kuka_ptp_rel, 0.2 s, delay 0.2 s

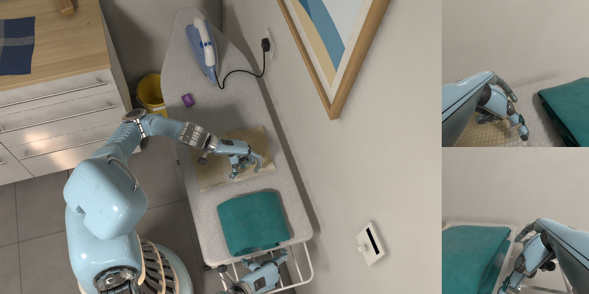R joints 17 68 -16 135 41 -46 81, 499 -135 898, 1 64 -76, 100 -1 0, 73, tips 16 23 126, 16 155 127, 7 69 81, -9 63 71, -21 61 63. L joints 28 54 -4 133 50 -77 61, 520 150 945, -2 -47 -88, -100 1 2, 38, tips 16 -43 128, 16 -125 127, 7 -69 81, -9 -63 71, -21 -61 63. Torso joints 310. Camera 289 -427 2337, 11 44 -89, 97 -26 -1

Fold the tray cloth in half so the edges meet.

R: GRIP(72.8)
L: PTP_REL {A1 2.77, A2 2.79, A3 -1.34, A4 -4.17, A5 0.52, A6 -0.81, A7 -5.19}
L: GRIP(17.9)
L: SET_thumb({thumb_x 0.1, thumb_y -4.9, thumb_z -0.8})
L: SET_index({index_x 0.0, index_y 2.9, index_z 0.0})
